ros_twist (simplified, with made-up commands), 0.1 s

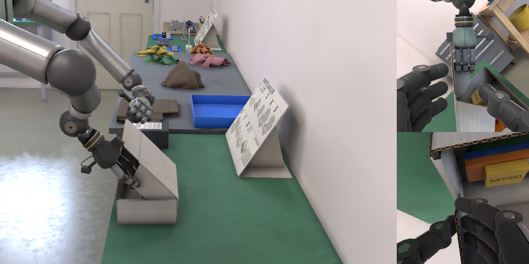R 503 -113 132, 71 -4 -71, 9 100 3, 0, tips 0 -11 144, 23 1 145, 0 4 145, -23 5 146. L 480 164 209, -13 -99 -4, -62 11 -78, 34, tips 0 27 145, 23 -25 146, 0 -25 147, -23 -25 146. Base. Camera 567 -1405 758, 8 93 -35, 100 -7 4

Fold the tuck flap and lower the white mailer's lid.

right_twist: {linear: {x: 0.000, y: 0.000, z: 0.000}, angular: {x: 0.00, y: 0.00, z: 0.00}}
right_gripper: {position: 0.000}
right_thumb: {thumb_x: 0.000, thumb_y: 0.000, thumb_z: 0.000}
right_index: {index_x: 0.000, index_y: 0.000, index_z: 0.000}
right_middle: {middle_x: 0.000, middle_y: 0.000, middle_z: 0.000}
right_ring: {ring_x: 0.000, ring_y: 0.000, ring_z: 0.000}
left_twist: {linear: {x: 0.008, y: -0.100, z: 0.020}, angular: {x: -0.32, y: 0.28, z: -0.07}}
left_gripper: {position: 0.035}
left_thumb: {thumb_x: 0.000, thumb_y: 0.000, thumb_z: 0.000}
left_index: {index_x: 0.000, index_y: 0.000, index_z: 0.000}
left_middle: {middle_x: 0.000, middle_y: 0.000, middle_z: 0.000}
left_ring: {ring_x: 0.000, ring_y: 0.000, ring_z: 0.000}
cmd_vel: {linear: {x: 0.000, y: 0.000}, angular: {z: 0.00}}
